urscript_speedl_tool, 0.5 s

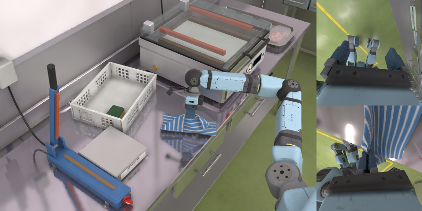R 152 1092 1176, -3 97 -25, 13 25 96, 3. L -30 1041 435, 0 100 0, -15 0 99, 94. Camera 2071, 1 66 75, 100 -1 0

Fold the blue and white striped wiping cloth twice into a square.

speedl(in_tool([0.000, 0.000, 0.000, 0.00, 0.00, 0.00]), a=5) # right
rq_move(250) # right
speedl(in_tool([0.000, 0.000, 0.000, 0.00, 0.00, 0.00]), a=5) # left
rq_move(0) # left
